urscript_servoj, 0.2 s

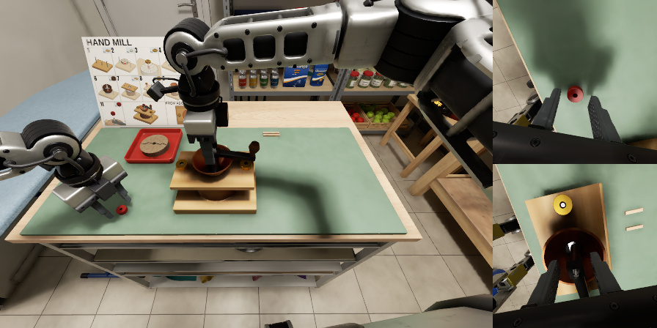R joints 100 9 -99 86 -80 83 -7, 431 26 165, 0 0 -100, 99 -12 0, 44. L joints 80 63 -98 112 -101 77 103, 392 273 48, 0 0 -100, 79 -61 -1, 40. Torso joints 473. Base. Head -8 49. Camera 117 -11 473, 65 -9 -76, -14 -99 0
servoj([1.7387, 0.1536, -1.7249, 1.5037, -1.3931, 1.4528, -0.1196]) # right
rq_move(153) # right
servoj([1.3974, 1.0909, -1.7040, 1.9545, -1.7559, 1.3427, 1.8058]) # left
rq_move(161) # left
set_torso([0.473])
set_base([0.000, 0.000, 0.0000])
set_head([-0.1388, 0.8573])

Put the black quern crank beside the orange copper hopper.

servoj([1.7606, 0.1640, -1.7035, 1.5093, -1.3737, 1.4713, -0.1224]) # right
rq_move(144) # right
servoj([1.3628, 1.0785, -1.7161, 1.9331, -1.7853, 1.3068, 1.8055]) # left
set_head([-0.1378, 0.8572])
